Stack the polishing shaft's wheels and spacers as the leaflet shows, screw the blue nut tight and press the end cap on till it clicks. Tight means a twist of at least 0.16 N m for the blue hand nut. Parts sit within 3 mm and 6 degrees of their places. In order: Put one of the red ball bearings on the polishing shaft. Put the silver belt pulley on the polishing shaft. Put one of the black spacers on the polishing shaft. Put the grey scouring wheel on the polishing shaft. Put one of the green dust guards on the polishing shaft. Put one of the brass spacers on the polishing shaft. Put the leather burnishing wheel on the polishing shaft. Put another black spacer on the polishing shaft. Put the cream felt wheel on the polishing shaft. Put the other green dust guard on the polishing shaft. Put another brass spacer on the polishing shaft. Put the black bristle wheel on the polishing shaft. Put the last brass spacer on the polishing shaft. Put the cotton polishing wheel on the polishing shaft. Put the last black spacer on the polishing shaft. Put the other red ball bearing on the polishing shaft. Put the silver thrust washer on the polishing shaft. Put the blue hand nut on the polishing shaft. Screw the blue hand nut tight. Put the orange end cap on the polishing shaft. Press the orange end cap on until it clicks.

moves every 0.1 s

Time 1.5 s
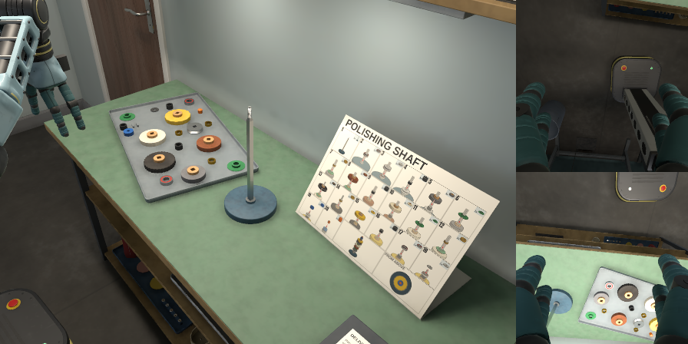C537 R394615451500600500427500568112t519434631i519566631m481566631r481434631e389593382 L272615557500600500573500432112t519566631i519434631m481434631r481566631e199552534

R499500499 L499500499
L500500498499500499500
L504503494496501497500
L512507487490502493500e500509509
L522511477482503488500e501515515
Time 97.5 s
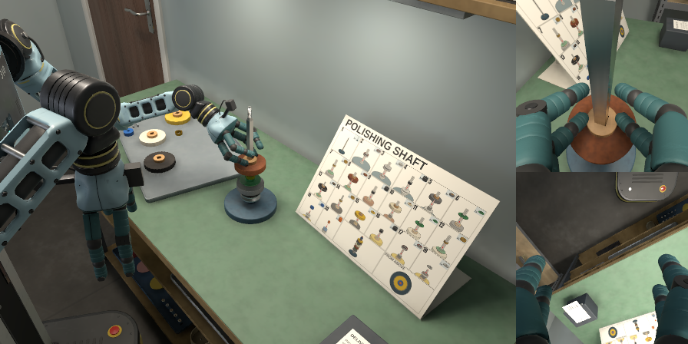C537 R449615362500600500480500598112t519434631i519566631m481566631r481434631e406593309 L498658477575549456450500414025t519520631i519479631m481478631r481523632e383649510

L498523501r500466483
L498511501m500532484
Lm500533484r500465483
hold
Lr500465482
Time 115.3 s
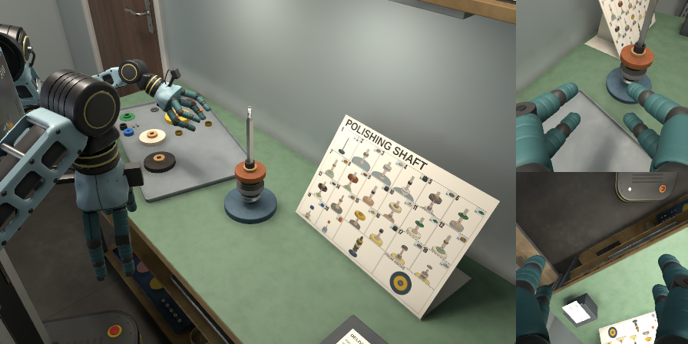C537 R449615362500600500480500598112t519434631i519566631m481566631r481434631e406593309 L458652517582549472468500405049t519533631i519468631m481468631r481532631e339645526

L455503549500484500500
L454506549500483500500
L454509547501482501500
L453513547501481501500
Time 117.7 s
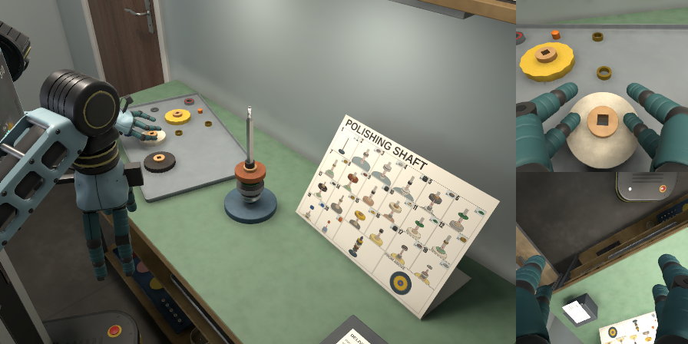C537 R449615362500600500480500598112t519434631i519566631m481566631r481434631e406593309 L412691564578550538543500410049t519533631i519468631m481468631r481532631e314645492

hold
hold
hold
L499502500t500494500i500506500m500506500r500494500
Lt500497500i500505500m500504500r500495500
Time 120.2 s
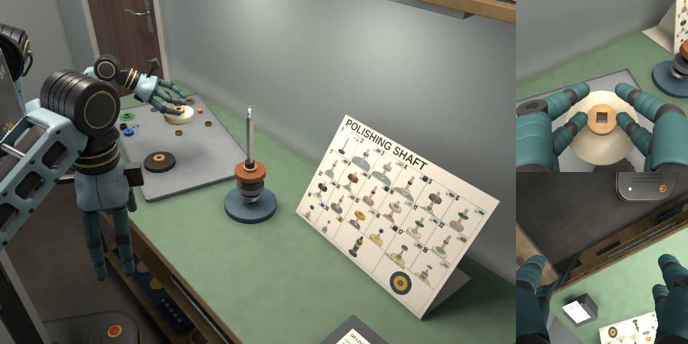C537 R449615362500600500480500598112t519434631i519566631m481566631r481434631e406593309 L445650533584554505505501400025t519521631i519480631m481476632r481524632e332653504

L535460463499524499500m500511496r500489496
L532458465499525499500
L528456466500525499500m500512496r500488496
L526455467500525499500r500487496
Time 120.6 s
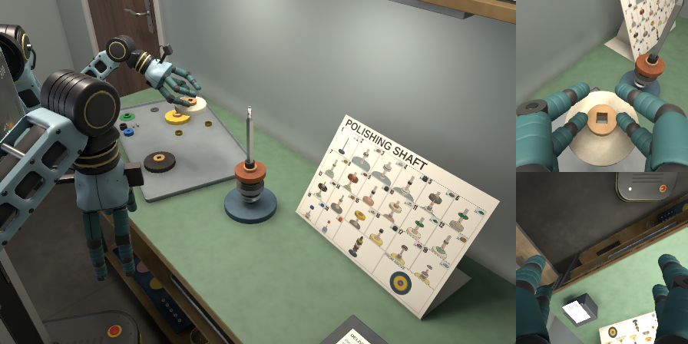C537 R449615362500600500480500598112t519434631i519566631m481566631r481434631e406593309 L456636521582554481477500403025t519521631i519480631m481477631r481524632e347651518

L524455468500525499500m500513496
L524454468499525499500r500486496
L526454468499524499500r500486495
L528456468498524499500m500514496r500485495
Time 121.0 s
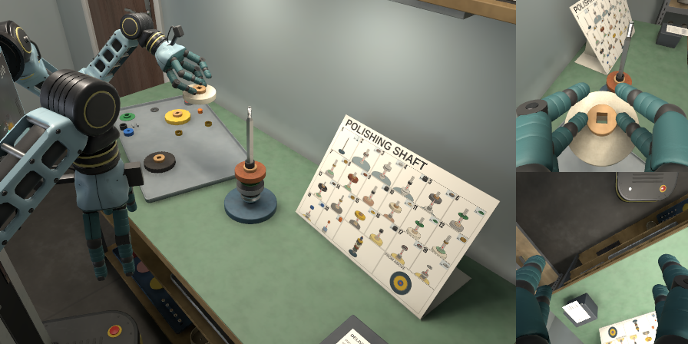C537 R449615362500600500480500598112t519434631i519566631m481566631r481434631e406593309 L465621509574554459451500413025t519521631i519480631m481477631r481523631e365644529

L533460467498524498500
L536466466498523497500m500515495r500485495
L536475469498519497500m500516495r500484495
L531483475498515497500
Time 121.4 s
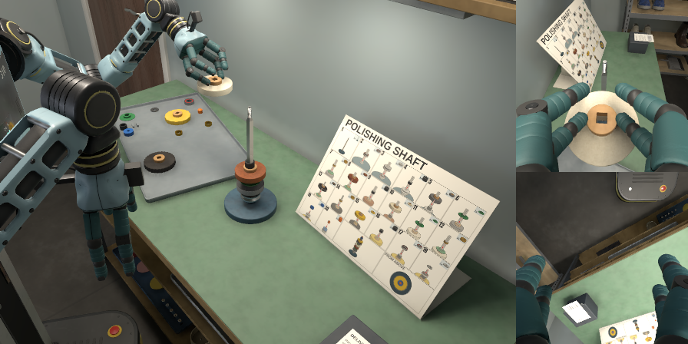C537 R450615362500600500480500598112t519434631i519566631m481566631r481434631e406593309 L477611498562552441431500427025t519521631i519480631m481477631r481523631e384635531

L520491484m500517495r500483495
hold
Lr500482495
L499499500499500499500m500518494r500482494
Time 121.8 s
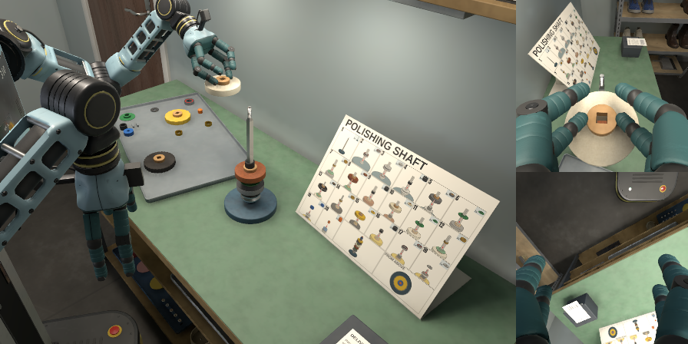C537 R449615362500600500480500598112t519434631i519566631m481566631r481434631e406593309 L480609495559551437427500431025t519521631i519480631m481477631r481523631e390632529

Lr500481494
Lm500519494
L501500499
L508500491m500520494r500480494
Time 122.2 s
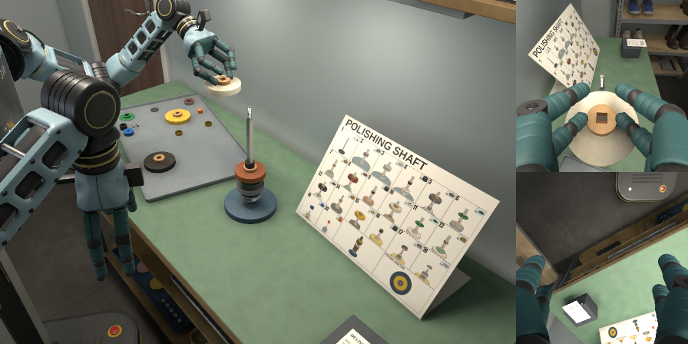C537 R449615362500600500480500598112t519434631i519566631m481566631r481434631e406593309 L481609495560550437427500431025t519521631i519480631m481477631r481523631e390632529

L517500481m500520493r500480493
L528500469500501500500m500521493r500479493
L534500462
L533500463m500522493
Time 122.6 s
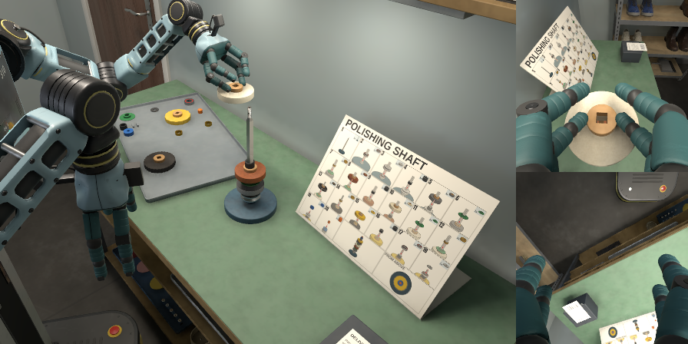C537 R449615362500600500480500598112t519434631i519566631m481566631r481434631e406593309 L491610485558550436426500432025t519521631i519480631m481477631r481523632e397630524

L527501469m500522492r500478492
L518503479500500499500
L510505487m500523492r500477492
L504508495
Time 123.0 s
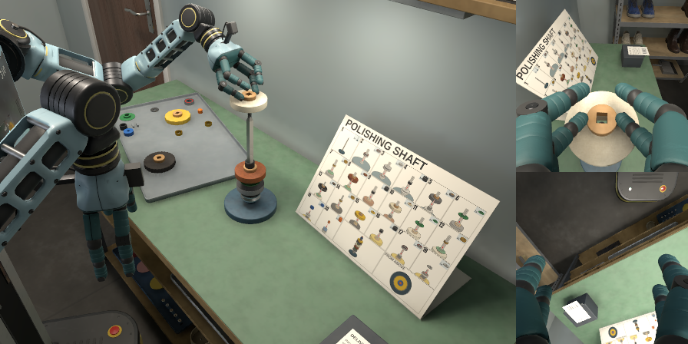C537 R449615362500600500480500598112t519434631i519566631m481566631r481434631e406593309 L497611478558550436426500432025t519521631i519480631m481477632r481523632e403628519

L501510498m500524492r500476492
L499515500m500524491r500476491
L498519500
L498521501m500525491r500475491
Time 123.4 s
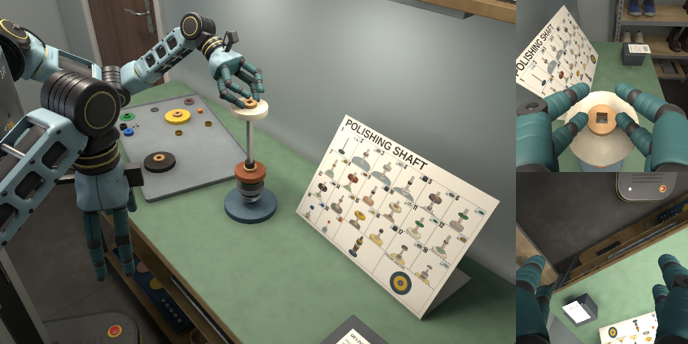C537 R449615362500600500480500598112t519434631i519566631m481566631r481434631e406593309 L497616477559550436426500432025t519521631i519480631m481477632r481523632e401630518

L499521501
L499518501m500525490r500474490
L499515501m500526490
L498509501
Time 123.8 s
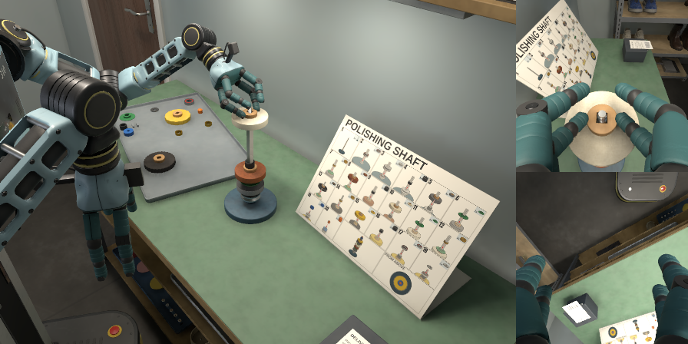C537 R449615362500600500480500598112t519434631i519566631m481566631r481434631e406593309 L498622477559550436426500432025t519521631i519480631m481477632r481523632e399633518

Lr500473489
Lm500527489
Lr500472489
hold
L499501500m500528489r500472488
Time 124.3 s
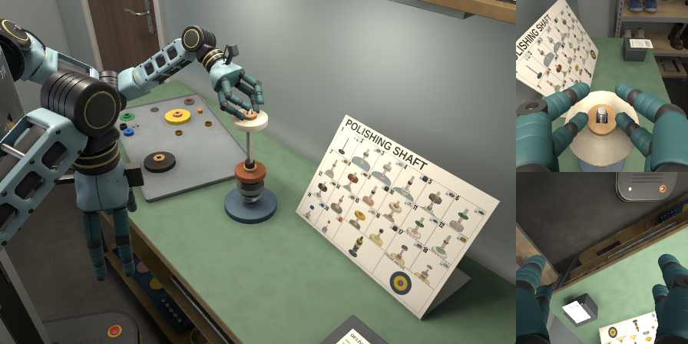C537 R449615362500600500480500598112t519434631i519566631m481566631r481434631e406593309 L497623477559550436426500432025t519521631i519480631m481477632r481523632e399634518

L499512500r500471488
L499526500m500529488
L499543501
L498555501r500470487
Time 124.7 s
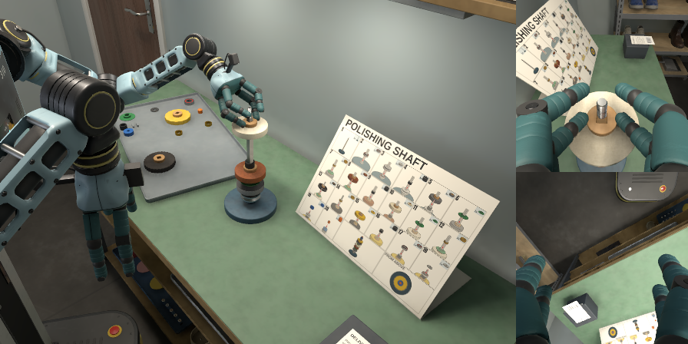C537 R449615362500600500480500598112t519434631i519566631m481566631r481434631e406593309 L497630477559550436426500432025t519521631i519480631m481477632r481523632e396637517

L498558501m500530487
L498553500
L499540501r500469486
L499528500
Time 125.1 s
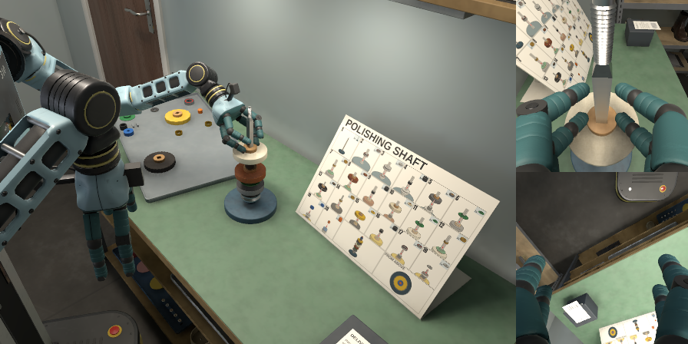C537 R449615362500600500480500598112t519434631i519566631m481566631r481434631e406593309 L497649477559550436426500432025t519521631i519480631m481477632r481523632e391642515

L499515501m500531486
Lr500468486
Lr500468485
Lm500532486
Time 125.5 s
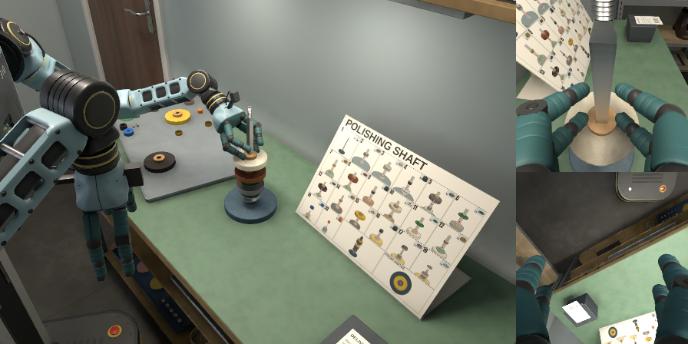C537 R449615362500600500480500598112t519434631i519566631m481566631r481434631e406593309 L497653477559550436426500432025t519521631i519480631m481477632r481523632e390643514

Lm500532485
Lm500502500r500498500
Lt500506502i500493502m500496502r500505502
Lt500521503i500478503m500481503r500519503
L499500500t500536502i500464502m500467501r500533501
Lt500536498i500462498m500462498r500538498
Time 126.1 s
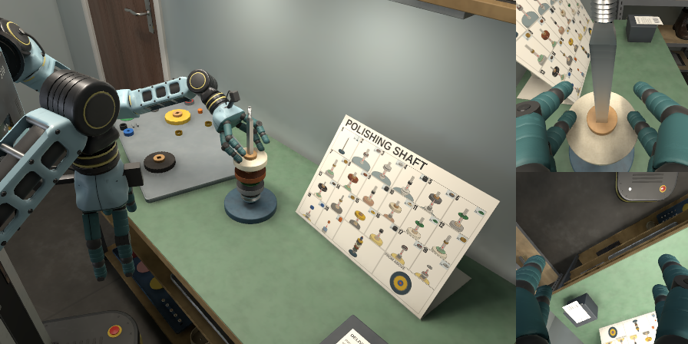C537 R449615362500600500480500598112t519434631i519566631m481566631r481434631e406593309 L497653477559550436426500432077t519548635i519455635m481456635r481544635e390643514

Lt500525496i500472496m500471496
hold
hold
hold
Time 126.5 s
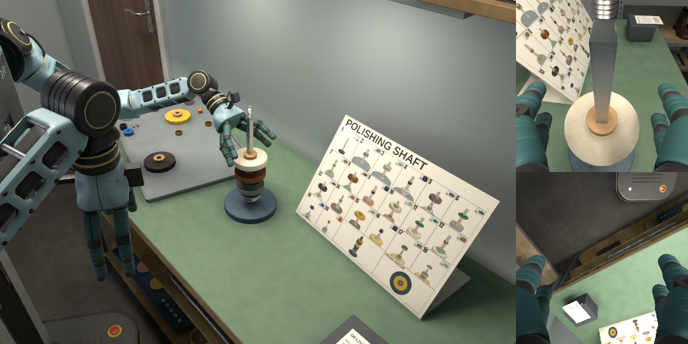C537 R449615362500600500480500598112t519434631i519566631m481566631r481434631e406593309 L497653477559550436426500432112t519565631i519435631m481434631r481565632e390643514

L491495508t500495500i500506500m500506500r500495499
L484492517t500488500i500513500m500512500r500489499
L472490530t500488500m500512500r500489500
L464490540t500489500i500511500m500511500r500489500
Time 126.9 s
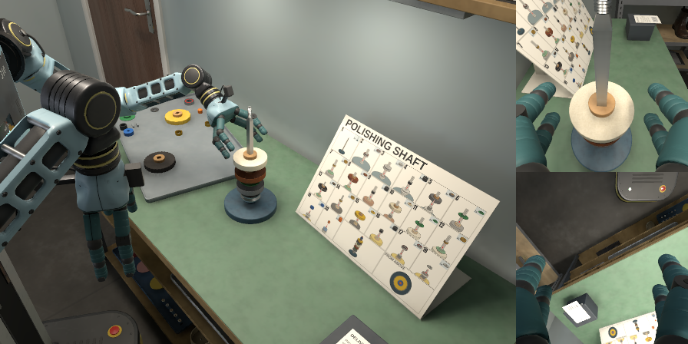C537 R450615362500600500480500598112t519434631i519566631m481566631r481434631e406593309 L492651483559550437427500432091t519554631i519446631m481445631r481555631e387643517

L457490547500499500500t500489499i500512499m500511500r500488500
L454490551t500489494i500512494m500511496r500489497
L452491553500498501500t500488488i500512489m500511491r500489491
L452492554t500484483i500517483m500515485r500485485
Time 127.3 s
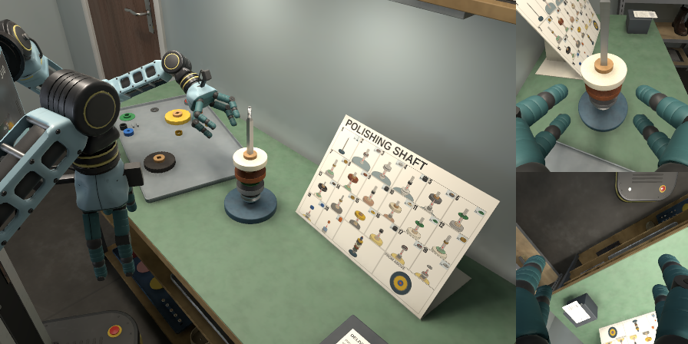C537 R449615362500600500480500598112t519434631i519566631m481566631r481434631e406593309 L476647501560550438428500430062t519538623i519460624m481459626r481541627e373644526

L452493554500498501500t500486486i500514485m500515484r500485484
L452494554500498501500t500490490i500511489m500512487r500488487
L452496555500497501500t500492494i500508492m500509490r500491490
L453497555501497501500t500492497i500508496m500508494r500492494
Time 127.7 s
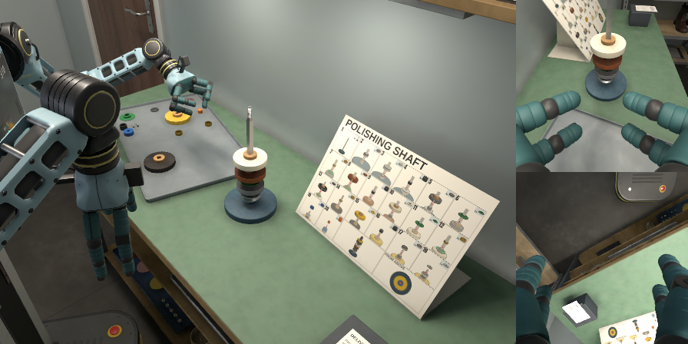C537 R449615362500600500480500598112t519434631i519566631m481566631r481434631e406593309 L460646519562551440431500428033t519524610i519475610m481474611r481526611e358642532

L453499555501496501500t500497499i500508498m500509497r500492497
L453500555501495501500t500496500i500504499m500503499r500497499
L453503555501493501500t500498499i500502499m500502499r500498499
L453505555501492501500t500494497i500507496m500507496r500493496
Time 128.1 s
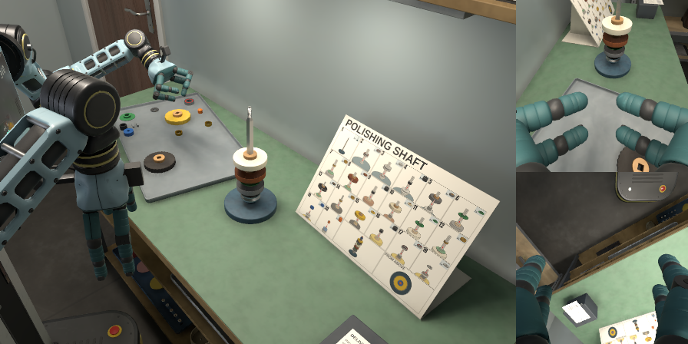C537 R449615362500600500480500598112t519434631i519566631m481566631r481434631e406593309 L445646538566552445436500423023t519519609i519480609m481479609r481521609e345640533

L453507555501491501500t500498498i500504498m500504498r500496498
L453509555501491501500t500496497i500508496m500508496r500492496
L453511554501490501500t500502502i500498502m500498502r500501502
L453514553501488501500
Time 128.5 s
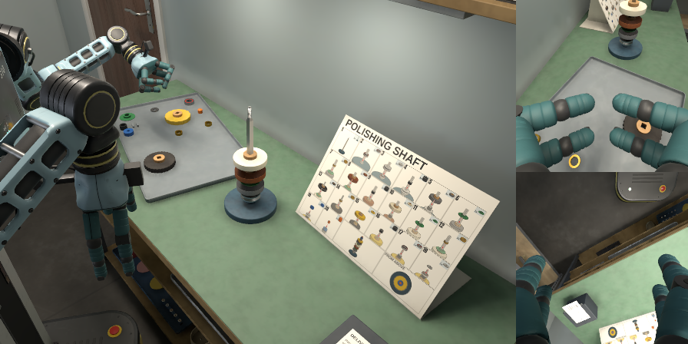C537 R449615362500600500480500598112t519434631i519566631m481566631r481434631e406593309 L429649556571552453445500417016t519517608i519485607m481484607r481516607e337639532

L453516552501487502500i500495503m500496503
L452518551500486502500
L452520550500485502500
L451522549501484501500
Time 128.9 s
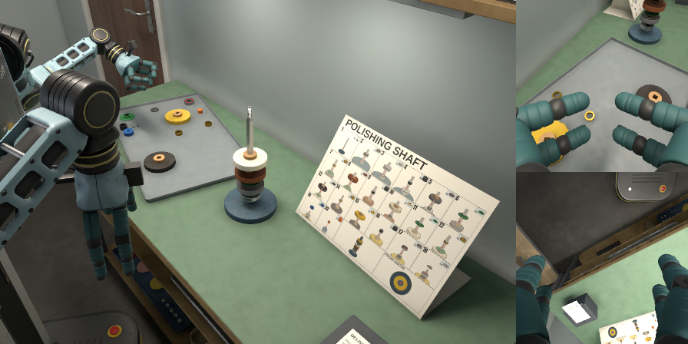C537 R449615362500600500480500598112t519434631i519566631m481566631r481434631e406593309 L413655574577553465459499409021t519519609i519482609m481481609r481518609e331639530

L452525548501484501500
L451528546501484501500
L452532544500484500500
L454536542500484500500
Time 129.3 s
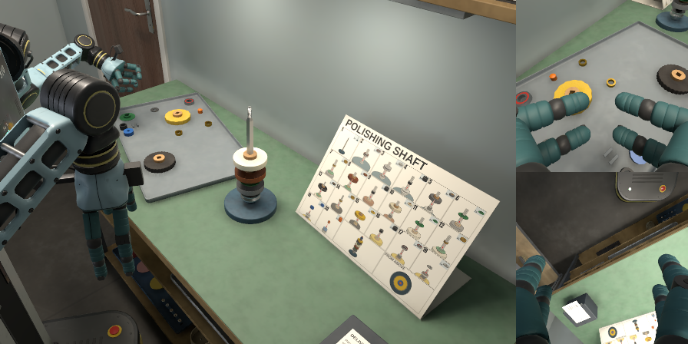C537 R449615362500600500480500598112t519434631i519566631m481566631r481434631e406593309 L398665590582553479476500403021t519519609i519481609m481481609r481518609e329638529

L457542538500485500500
L461546533501486500500
L469545524501489500500
L479540515
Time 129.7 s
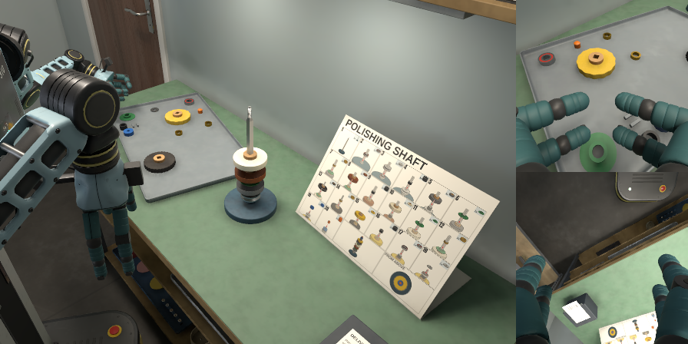C537 R449615362500600500480500598112t519434631i519566631m481566631r481434631e406593309 L385679601585552491490500401021t519519609i519481609m481481609r481518609e330638530

L489526507500496501500
hold
L498504500
hold
hold
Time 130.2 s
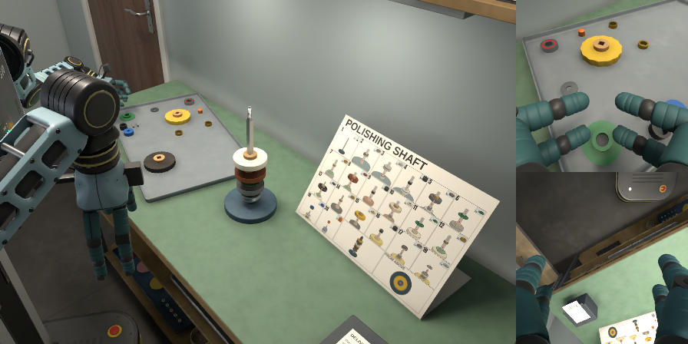C537 R449615362500600500480500598112t519434631i519566631m481566631r481434631e406593309 L384684602585553493492500400021t519519609i519481609m481481609r481518609e332637531

L499508500
L499516499
L499524499
L499526499
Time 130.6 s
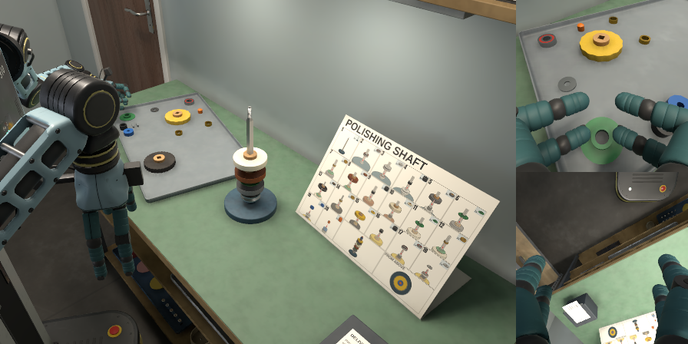C537 R449615362500600500480500598112t519434631i519566631m481566631r481434631e406593309 L384689602585553493492500400021t519519609i519481609m481481609r481518609e334637532

L499523500
L499518500
L499510500
hold
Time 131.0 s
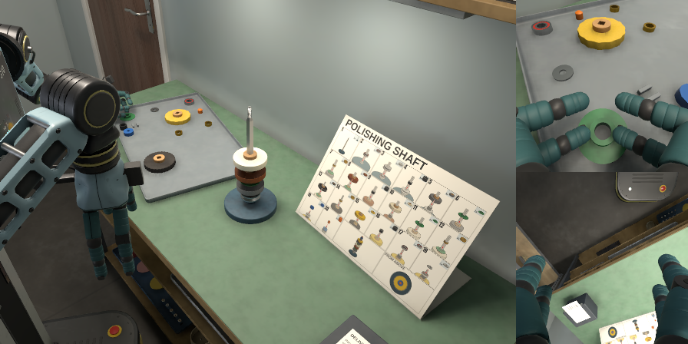C537 R449615362500600500480500598112t519434631i519566631m481566631r481434631e406593309 L383696602585553493492500400021t519519609i519481609m481481609r481518609e338636536

hold
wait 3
L500500499
L500500498r500501500
hold
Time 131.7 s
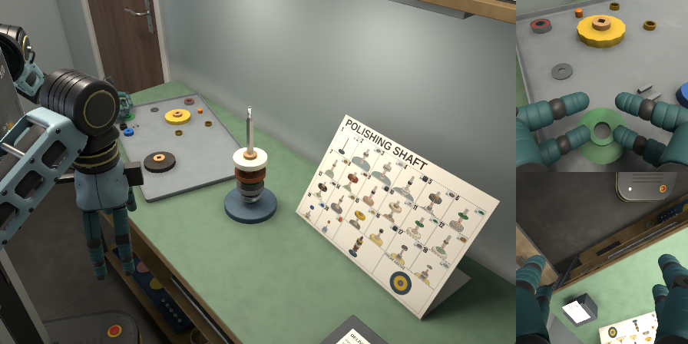C537 R449615362500600500480500598112t519434631i519566631m481566631r481434631e406593309 L384696602585553493492500400021t519519609i519481609m481481609r481519609e338636535

hold
hold
Lt500495500i500505500m500505500r500495500
L500500499
Lt500495500i500505500m500501500r500495500
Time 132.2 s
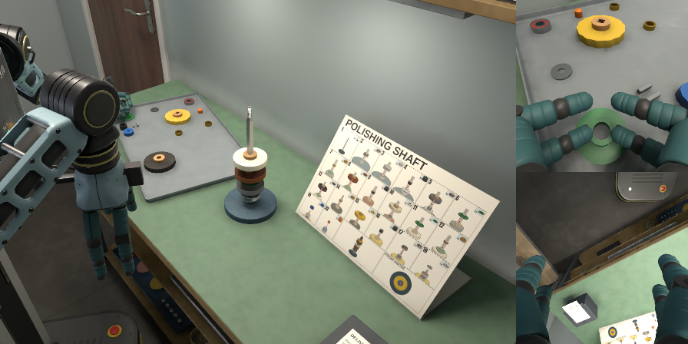C537 R449615362500600500480500598112t519434631i519566631m481566631r481434631e406593309 L384696602585553493492500400013t519514609i519485609m481484609r481516609e338637535

L499500499t500499500i500501500m500501500r500499500
Lt500498499i500503498m500504498r500496498
L499501500t500497498i500504497m500506497r500495497
Li500505497m500507497
L500500500t500498498m500507496r500494497
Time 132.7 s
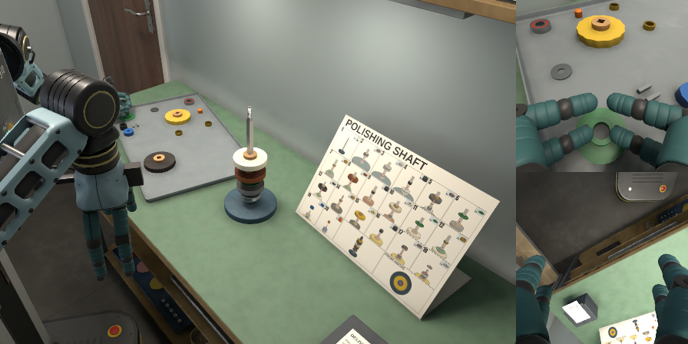C537 R449615362500600500480500598112t519434631i519566631m481566631r481434631e406593309 L384696601585553493492500400007t519512608i519489607m481484609r481515609e338636535

L500496500t500498499i500503499m500508496r500493496
L500493499i500502499m500508495
L499489499i500502499m500509495r500492495
L499486499
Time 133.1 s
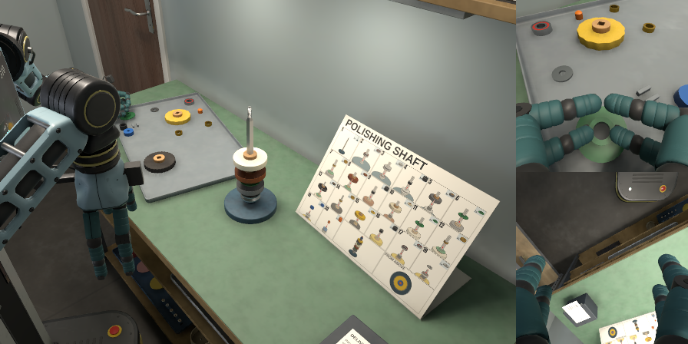C537 R449615363500600500480500598112t519434631i519566631m481566631r481434631e406593309 L384694602584553493492500400001t519509607i519492606m481484609r481515609e337637534

L500479498
L503472495500501498500
L509465489
L515462483500502497500
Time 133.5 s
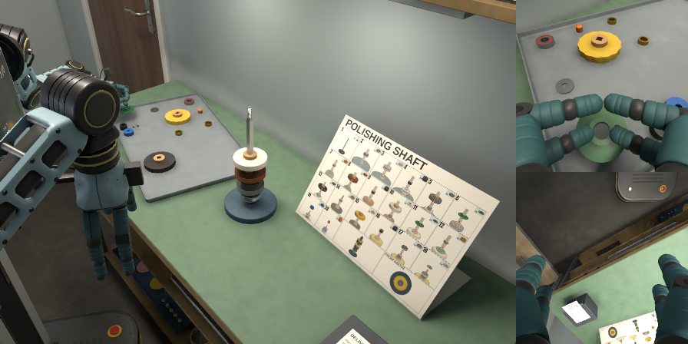C537 R449615362500600500480500598112t519434631i519566631m481566631r481434631e406593309 L385686600585552493492500400000t519509607i519493605m481485610r481515609e332639530

L522463478500503497500e485508481
L527465475500504497500
L532470473500504498500
L534473472
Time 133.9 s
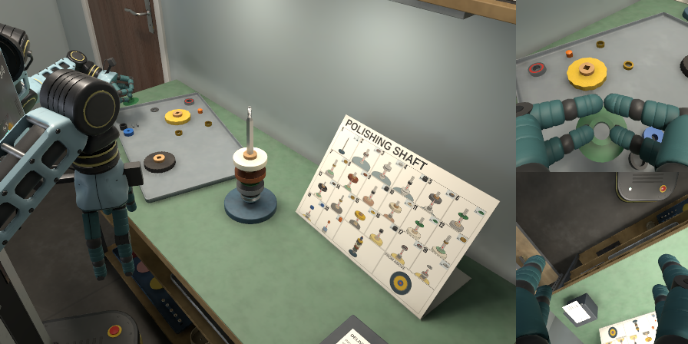C537 R449615362500600500480500598112t519434631i519566631m481566631r481434631e406593309 L393674593585551490489500401000t519509607i519493605m481485610r481515609e328642524

L536475471500503499500
L536477471499503499500
L536479470499503499500
L537480470500503499500
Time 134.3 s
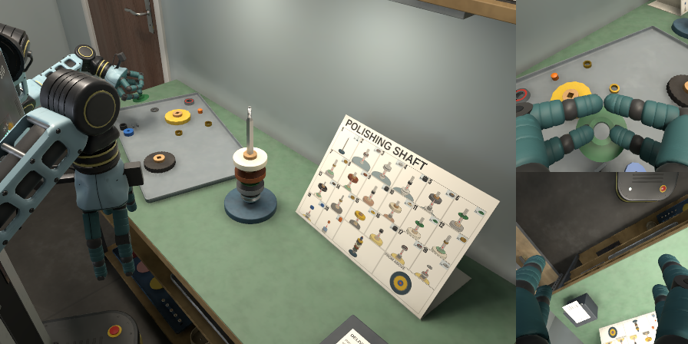C537 R449615362500600500480500598112t519434631i519566631m481566631r481434631e406593309 L406666583585551488486500401000t519509607i519493605m481485610r481515609e328644520

L537480469500502500500
L537481469500502500500
L536481468500502500500
L535482468500502500500
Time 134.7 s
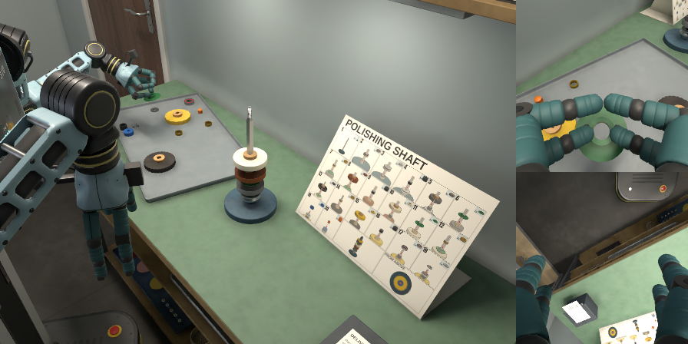C537 R449615362500600500480500598112t519434631i519566631m481566631r481434631e406593309 L419660573585552486484500401000t519509607i519493605m481485610r481515609e329646518

L534482467
L533482466500501501500
L532482465
L531481464
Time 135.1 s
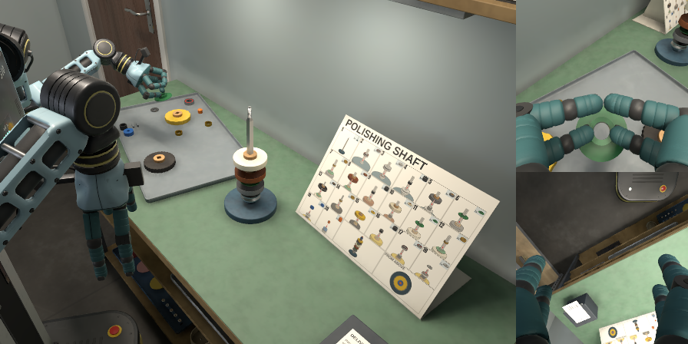C537 R449615362500600500480500598112t519434631i519566631m481566631r481434631e406593309 L430654561584553485483500401000t519509607i519493605m481485610r481515609e331647518

L530481464500500500500
L529481463
L528480462500500500500
L526480461500500500500
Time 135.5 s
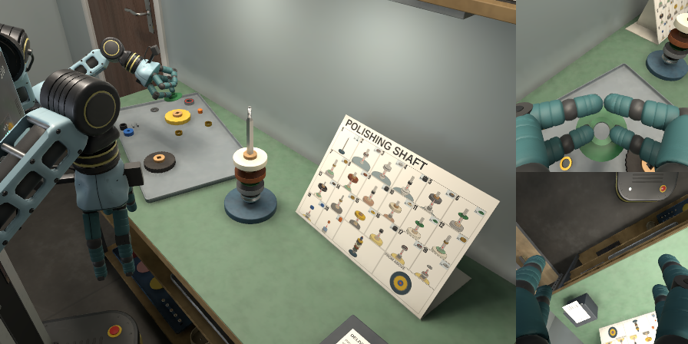C537 R449615362500600500480500598112t519434631i519566631m481566631r481434631e406593309 L441648549583553486483500401000t519509607i519493605m481485610r481515609e335647519

L524479461500499500500
L523479460
L521478459500499500500
L520478458500499500500
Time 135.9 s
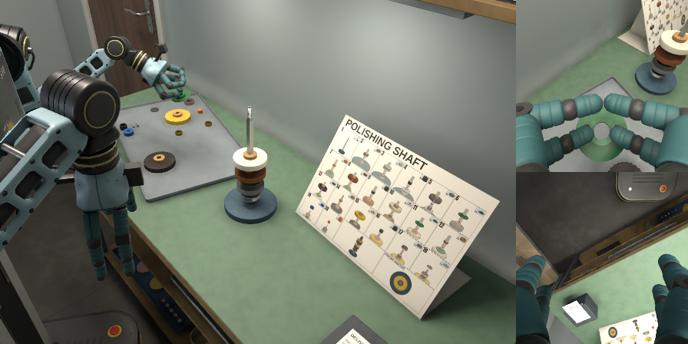C537 R449615362500600500480500598112t519434631i519566631m481566631r481434631e406593309 L450641535583554487484500401000t519509607i519493605m481485610r481515609e340648521

L519478458500498500500
L518478458
L518478458499498499500
L517478458
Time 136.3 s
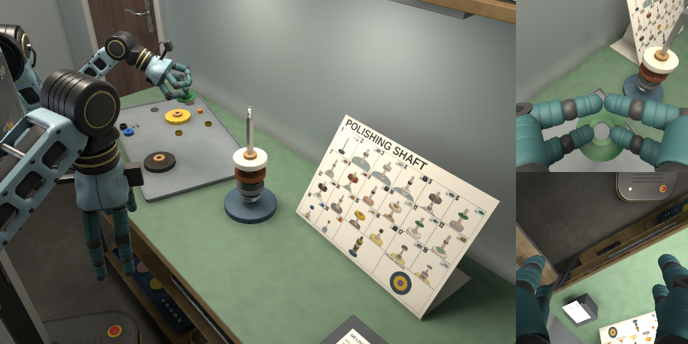C537 R449615362500600500480500598112t519434631i519566631m481566631r481434631e406593309 L457634521583554489487501401000t519509607i519493605m481485610r481515609e349649522

L517478458499498499500
L516478457
L516478457500498499500
L516478457
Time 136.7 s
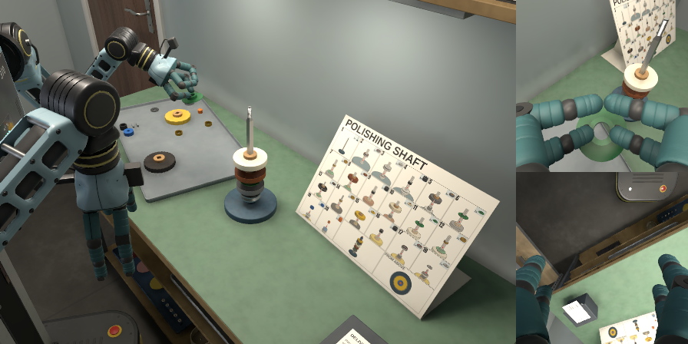C537 R449615362500600500480500598112t519434631i519566631m481566631r481434631e406593309 L463627506584554491489500401000t519509607i519493605m481485610r481515609e361649522

L516479457500499499500
L517479457500499499500
L517480457
L517479458500499500500
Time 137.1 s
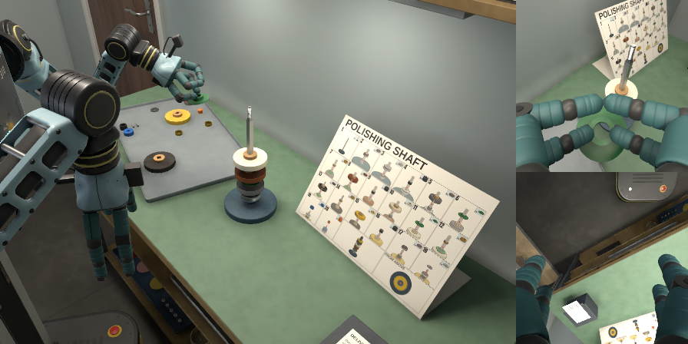C537 R449615362500600500480500598112t519434631i519566631m481566631r481434631e406593309 L469620492584553493491501400000t519509607i519493605m481485610r481515609e377648518

L516481461499499500500
L513484466
L508490478
L503494490500500499500
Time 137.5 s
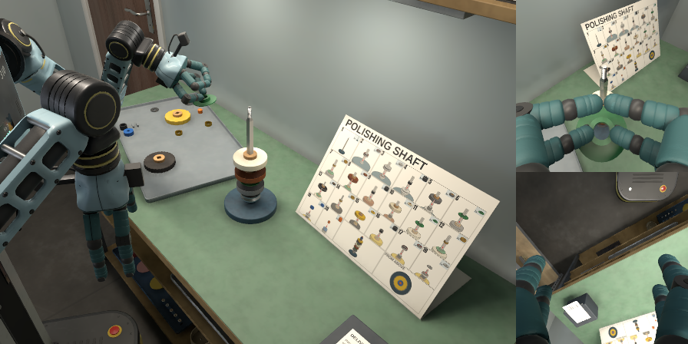C537 R450615362500600500480500598112t519434631i519566631m481566631r481434631e406593309 L474615480584553494493500400000t519509607i519493605m481485610r481515609e389645511

hold
hold
hold
hold
